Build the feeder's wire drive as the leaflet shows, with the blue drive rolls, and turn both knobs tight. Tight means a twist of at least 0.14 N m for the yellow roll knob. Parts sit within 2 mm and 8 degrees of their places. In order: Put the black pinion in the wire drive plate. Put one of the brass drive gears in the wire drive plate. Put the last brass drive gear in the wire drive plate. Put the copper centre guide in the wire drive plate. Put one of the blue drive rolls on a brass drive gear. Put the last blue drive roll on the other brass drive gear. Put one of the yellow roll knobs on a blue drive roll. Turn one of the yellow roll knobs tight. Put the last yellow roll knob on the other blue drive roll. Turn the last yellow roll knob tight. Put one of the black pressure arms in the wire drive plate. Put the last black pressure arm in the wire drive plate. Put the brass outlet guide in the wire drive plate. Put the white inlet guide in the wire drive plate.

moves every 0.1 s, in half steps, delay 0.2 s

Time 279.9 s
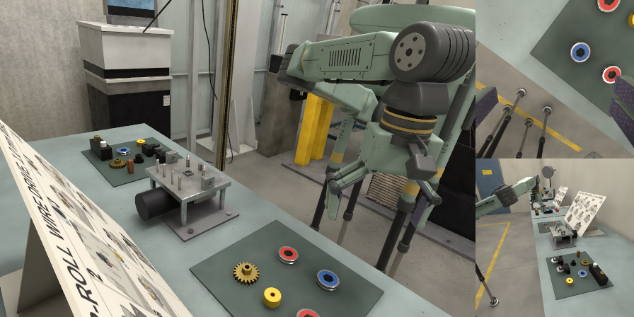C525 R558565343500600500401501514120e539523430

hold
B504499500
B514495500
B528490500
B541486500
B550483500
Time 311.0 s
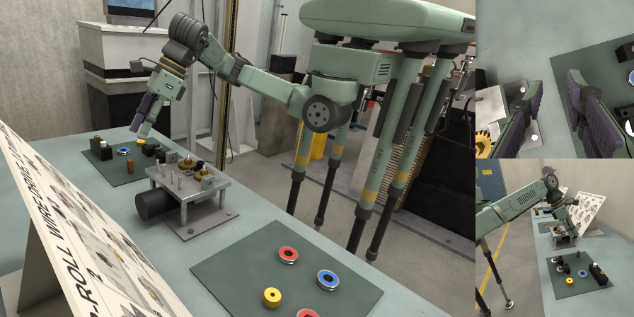C525 R447564414462589474452505588028e499540510

R471538518507466501500
R479540514506474499500
R487540507503484500500
R495530503
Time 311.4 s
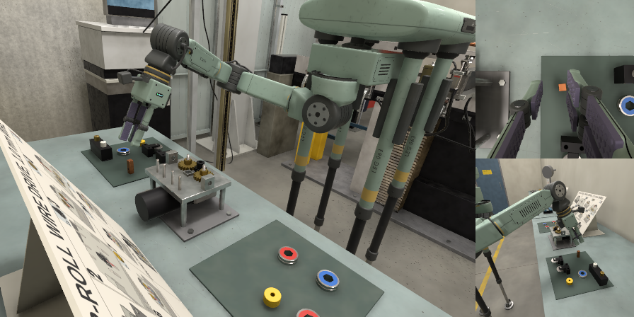C525 R440572418470590470431501572028e499547511

R499514502
hold
hold
R500514500
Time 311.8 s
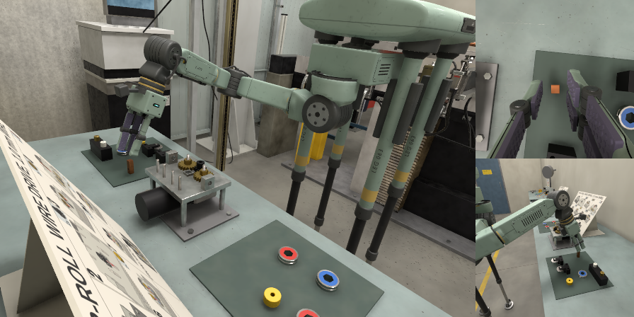C525 R438578419472591469426500567028e499551512

R499528502500498500500
R499530502
R500524500500500500492
R500520500
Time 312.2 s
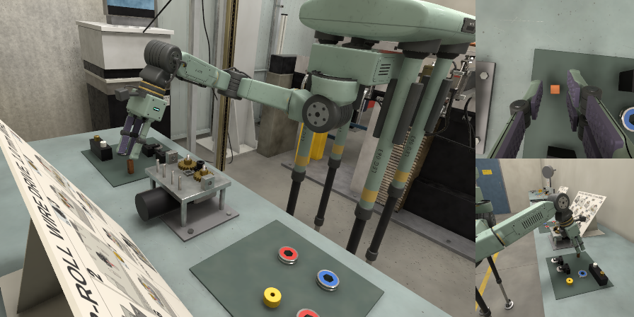C525 R438581420472591469425500567028e500553512

R500516500
hold
hold
hold
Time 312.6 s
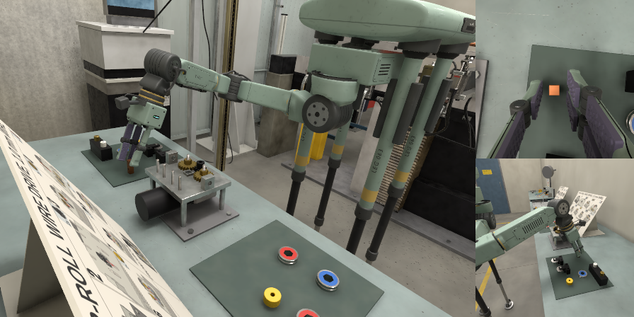C525 R438586420472591469425500567028e500555513

R500500500500500500479
hold
hold
hold
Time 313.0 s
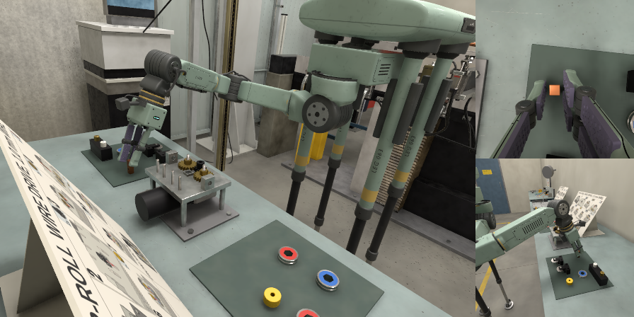C525 R438586420472591469425500567017e500555513

hold
hold
R500492500
R500474500
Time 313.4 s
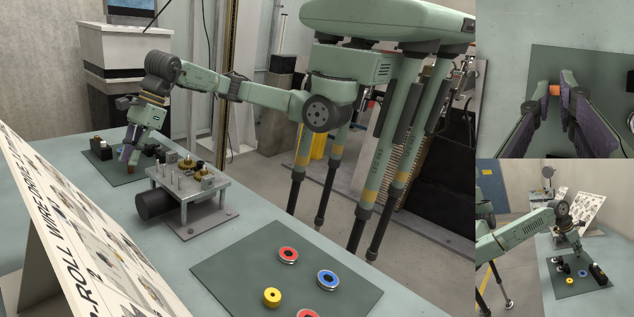C525 R438586420472591469425500567011e500555513

R500454500
R500438500
R508434493501510498500
R520438485502522497500e489454481
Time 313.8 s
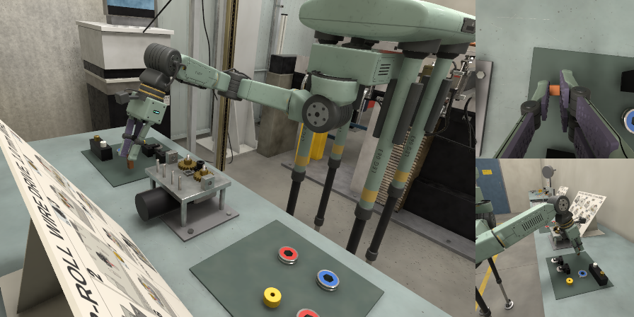C525 R438580420472591469425500567011e500552513

R527444478502530494500e486454473
R530450478503536492500e487450472
R532454477503536492500e489442468
R533456475503536492500
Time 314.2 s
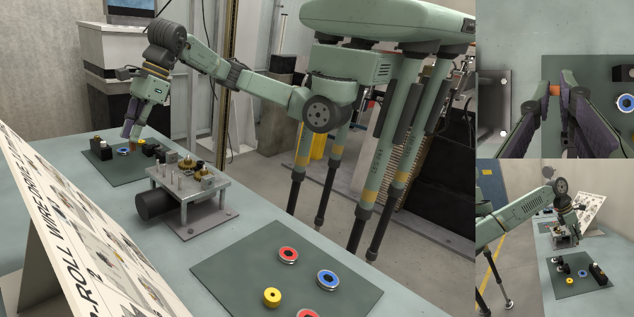C525 R442567417470592474436501577011e497543509

R532458477503534492500
R530462475502536494500
R529470477501536496500
R532476477502536497500
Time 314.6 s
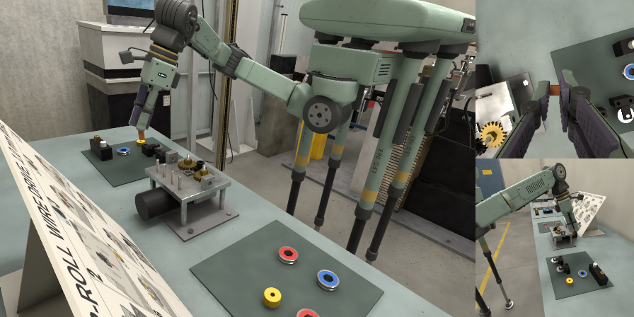C525 R449557412470594485459502591011e495530501

R532484477503536500500
R532492477503536502500
R532498477502536504500
R530500478500536503500
